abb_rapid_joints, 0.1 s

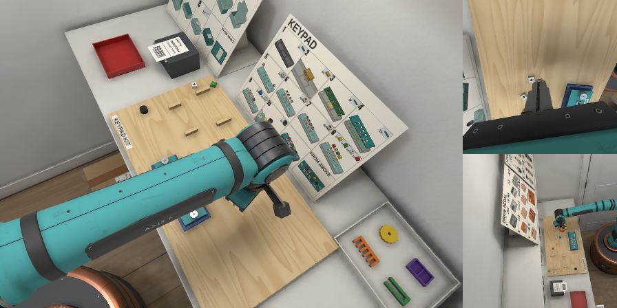R joints 2 8 92 0 80 -108, 736 -22 100, 0 0 -100, -96 -29 0, 3. Camera 549 -165 721, 31 37 -87, 84 -54 7
MoveAbsJ [1.8,7.6,92.0,-0.2,80.2,-108.3], vmax, fine, tool0;
g_MoveTo 2.7;

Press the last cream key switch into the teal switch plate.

MoveAbsJ [-2.5,1.9,98.6,0.3,79.4,-95.2], vmax, fine, tool0;
g_MoveTo 0.4;
